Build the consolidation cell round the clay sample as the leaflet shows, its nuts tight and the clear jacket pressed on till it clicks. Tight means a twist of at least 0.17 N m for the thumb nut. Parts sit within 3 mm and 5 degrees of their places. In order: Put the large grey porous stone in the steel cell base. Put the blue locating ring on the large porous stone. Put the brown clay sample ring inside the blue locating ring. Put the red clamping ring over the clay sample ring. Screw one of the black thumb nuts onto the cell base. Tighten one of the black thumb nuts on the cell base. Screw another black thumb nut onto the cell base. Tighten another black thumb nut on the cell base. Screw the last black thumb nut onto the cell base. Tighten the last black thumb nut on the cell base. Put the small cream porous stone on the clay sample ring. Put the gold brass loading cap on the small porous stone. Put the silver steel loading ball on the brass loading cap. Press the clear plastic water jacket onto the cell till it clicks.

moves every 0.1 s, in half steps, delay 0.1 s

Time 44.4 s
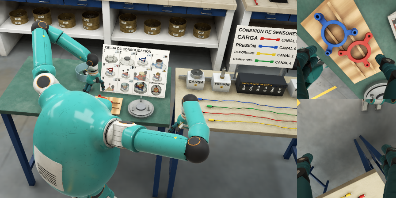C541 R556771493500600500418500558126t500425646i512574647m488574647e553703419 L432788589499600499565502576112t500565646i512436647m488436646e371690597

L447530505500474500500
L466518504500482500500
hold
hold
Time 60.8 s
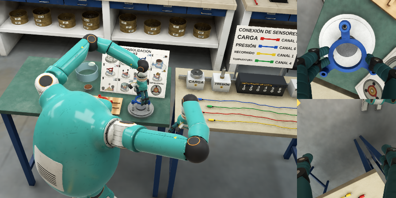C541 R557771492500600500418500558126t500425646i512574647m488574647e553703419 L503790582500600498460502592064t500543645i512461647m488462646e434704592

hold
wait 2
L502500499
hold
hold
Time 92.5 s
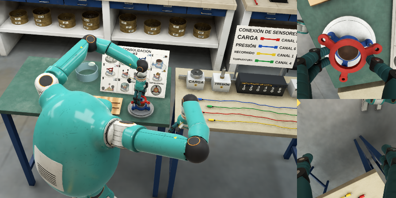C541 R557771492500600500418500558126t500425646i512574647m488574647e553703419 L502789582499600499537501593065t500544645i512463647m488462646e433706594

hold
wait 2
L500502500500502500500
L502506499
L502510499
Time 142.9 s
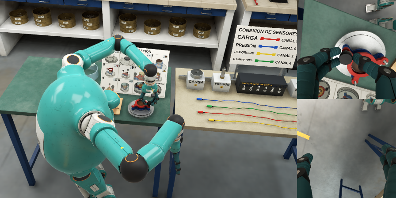C541 R539771460500600500458500591126t500425646i512574647m488574647e499703397 L515790575500600500405500470022t500520645i512481646m488482647e466726632

L500500500500394500500i500497500
L500500500500396500500
L503500501500396500500
L503500501500394500500
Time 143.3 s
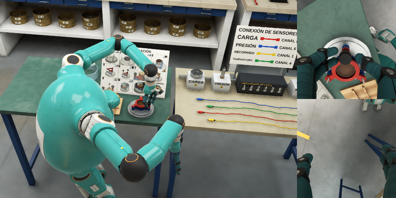C541 R539771460500600500458500591126t500425646i512574647m488574647e499703397 L515790575500600500455500411032t500525645i512476647m488476647e467725631

L503500501500394500500
L503500501500396500500e502494499
L503502501500396500500
L501500502500394500500
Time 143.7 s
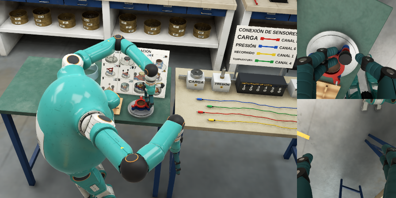C541 R539771460500600500458500591126t500425646i512574647m488574647e499703398 L515790575500600500532500405032t500525645i512476647m488476647e467725631

L501500502500394500500
L501500502500396500500
L500500500500396500500
L500500500500396500500
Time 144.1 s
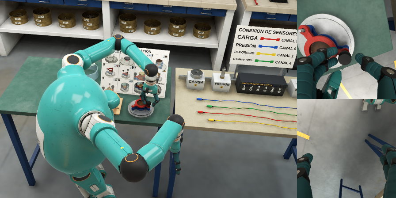C541 R539771460500600500458500591126t500425646i512574647m488574647e499703398 L516790575500600499590500456032t500525645i512476647m488476647e467725632

L499500503501394502500e500492500
L499500503501394502500
L499498503500396500500
L498500501500396500500
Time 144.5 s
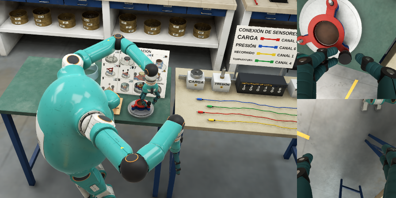C541 R539771460500600500458500591126t500425646i512574647m488574647e499703398 L516790576500600500594500533032t500525645i512476647m488476647e467724632

L498500501500394500500
L498500501500394500500
L498500501500396500500
L499500498500396500500
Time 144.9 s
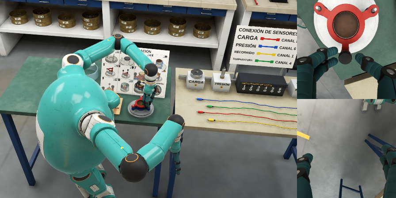C541 R539771460500600500458500591126t500425646i512574647m488574647e499703398 L515790576500600500543500590032t500525645i512476647m488476647e466724632

L499500498500402500500
L498500501500440500500
L498500501500478500500
Le502492499
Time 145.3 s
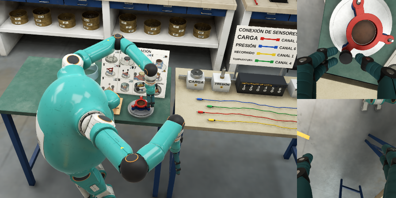C541 R539771460500600500458500591126t500425646i512574647m488574647e499703398 L515790576500600500479500598032t500525645i512476647m488476647e466725632

hold
hold
L502500499t500496500i500504500m500504500
Lt500495500i500505500m500505500
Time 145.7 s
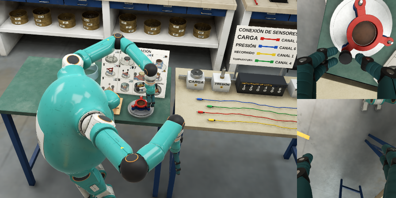C541 R539771460500600500458500591126t500425646i512574647m488574647e499703398 L515790576500600500477500597032t500525645i512476647m488476647e466724632

L502500499t500495500m500505500
Lt500495500i500505500m500505500
Lt500495500i500505500m500505500
Lt500495500i500505500m500505500
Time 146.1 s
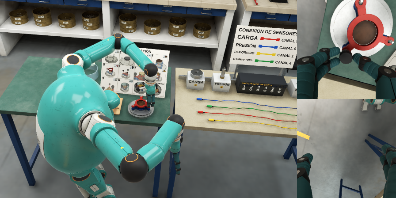C541 R539771460500600500458500591126t500425646i512574647m488574647e499703398 L515790576500600500478500597022t500520645i512481647m488481647e466724632

Lt500501500i500502500m500505500
Lt500501500i500500499m500505500
Lt500496499i500503499m500502499
Lt500492497i500505498m500503498
L500500500500506500500t500491497i500505499
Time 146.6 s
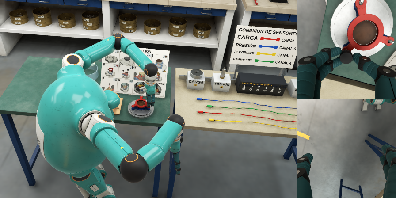C541 R539771460500600500458500591126t500425646i512574647m488574647e499703398 L515790576500600500478500597019t500520646i512483646m488485647e466724632

L500500500500538500500
L502502499500570500500t500493498
L502502499500584500500t500494498
L502502499500588500500
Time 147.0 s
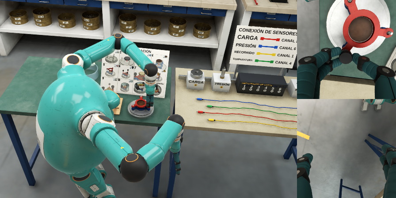C541 R539771460500600500458500591126t500425646i512574647m488574647e499703398 L515790576500600500505500600017t500518645i512483647m488485646e466724632

L503502501500588500500m500504499
L503502501500588500500
L502502499500588500500t500493498i500506498
L503502498500586500500t500492498i500507498m500505499
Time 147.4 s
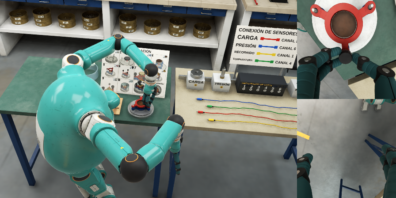C541 R538771460500600500458500591126t500425646i512574647m488574647e499703398 L516790575500600499565501576017t500518645i512483647m488485646e467725632

L504500499502586499500m500506498
L502500499502588499500i500508498
L502502499500588500500
L502502499500588500500
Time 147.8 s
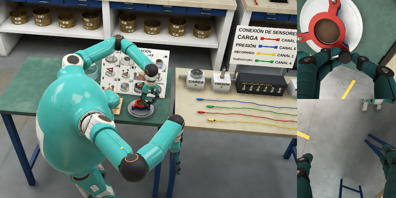C541 R538771460500600500458500591126t500425646i512574647m488574647e499703398 L516790575500600500598500520016t500517646i512482647m488484647e467725631

L502500499499588498500
L502500499499588498500
L502500499500588500500
L502502499500588500500
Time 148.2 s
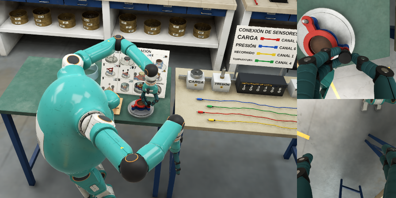C541 R538771460500600500458500591126t500425646i512574647m488574647e499703398 L516790575500600500590500456016t500516646i512482647m488484647e467726631

L503502501500586500500
L503500501499586498500
L503500501499588498500
L503502501500588500500
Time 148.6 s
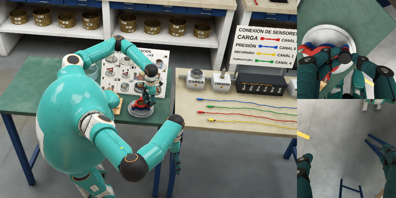C541 R538771460500600500458500591126t500425646i512574647m488574647e499703398 L515790574499600500544500410016t500516646i512482647m488484647e467726631

L503502501500588500500
L504500499499588498500
L504500499499588498500
L503500498500586500500
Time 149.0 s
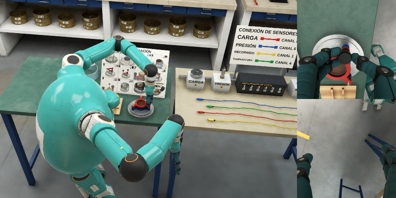C541 R538771460500600500458500591126t500425646i512574647m488574647e499703398 L515790575500600500479500402016t500516646i512482647m488484647e467727632

L503500498500588500500
L503500498499588498500
L503500498499588498500
L503500498500588500500
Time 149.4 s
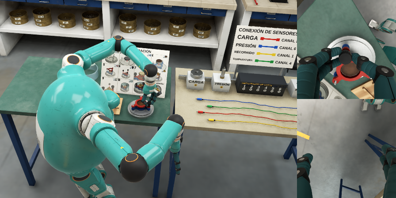C541 R538771460500600500458500591126t500425646i512574647m488574647e499703398 L514791575500600501424500436016t500517646i512483647m488484646e467727632

L503500498500588500500
L503500498499588498500
L502500499497588499500
L502500499500588500500
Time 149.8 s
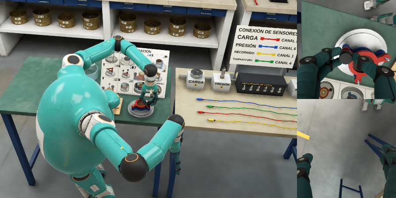C541 R538771460500600500458500591126t500425646i512574647m488574647e499703398 L514791576500600501400500496016t500518646i512484647m488485646e466727632

L503500498500588500500
L502500499500572500500
L501500497500536500500
L501500497500510500500
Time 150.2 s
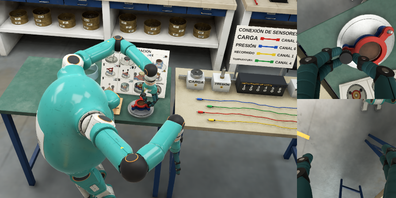C541 R538771460500600500458500591126t500425646i512574647m488574647e499703398 L515791576500600500416500554016t500518646i512484647m488485646e466727632

hold
hold
L501500497500454500500t500495498i500503499m500502499
L499500496500410500500t500499500i500501500m500501500
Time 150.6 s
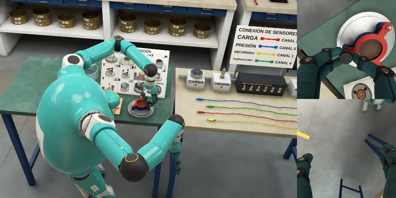C541 R539771460500600500458500591126t500425646i512574647m488574647e499703398 L515791576500600500419500558016t500518646i512484647m488485646e466727632

L499500496499396498500t500501500i500498500m500499500
L499500496499394498500t500503500i500497500m500497500
L501500497500392500500t500503500i500495500m500496500
L501502497500394500500t500506500i500493500m500493500e502496496
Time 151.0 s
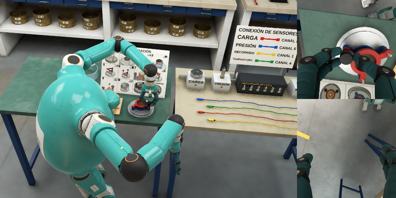C541 R539771460500600500458500591126t500425646i512574647m488574647e499703398 L515790575500600500400500491020t500520646i512483647m488483647e466728632

L501502497500394500500t500505500i500494500m500493500
L502500499500394500500t500504499m500495500
L502502499500396500500t500501499
L503500501500396500500
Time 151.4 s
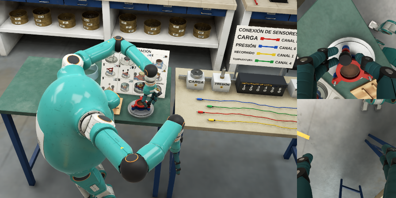C541 R538771460500600500458500591126t500425646i512574647m488574647e499703397 L515791574500600500438500422032t500526646i512476647m488476647e467728631

L503500501500394500500
L502500499500394500500
L502500499500396500500
L503500501500396500500
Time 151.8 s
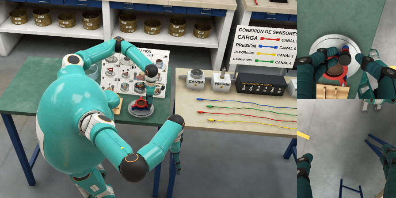C541 R539771460500600500458500591126t500425646i512574647m488574647e499703398 L515791574500600500512500401033t500526645i512476647m488476647e467728631

L501500502500394500500e500494500
L501500502500394500500
L501498502500396500500
L501500502500394500500
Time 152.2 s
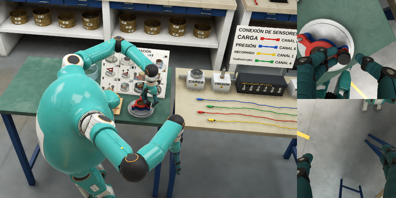C541 R539771460500600500458500591126t500425646i512574647m488574647e499703397 L516791575500600500579500439033t500526645i512476647m488476647e467728631

L501500502500394500500
L499500503500396500500
L499500503500396500500
L499500503500394500500
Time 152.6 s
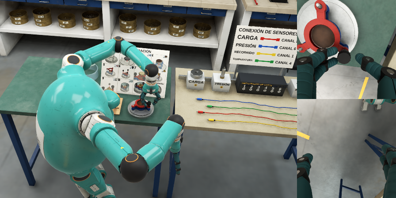C541 R539771460500600500458500591126t500425646i512574647m488574647e499703397 L516791575500600500599500513033t500526645i512476647m488476647e467729632

L499500503500394500500
L498498501500394500500
L498500501500394500500e500494500
L498500501500396500500
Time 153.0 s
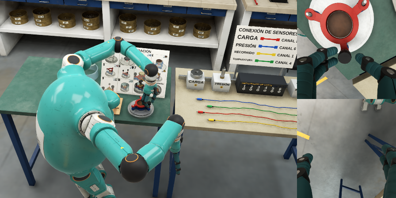C541 R539771460500600500458500591126t500425646i512574647m488574647e499703398 L516790576500600500560500580033t500526645i512476647m488476647e466729632

L498500501500396500500
L496500501500402500500
L497500499500438500500
L500500500
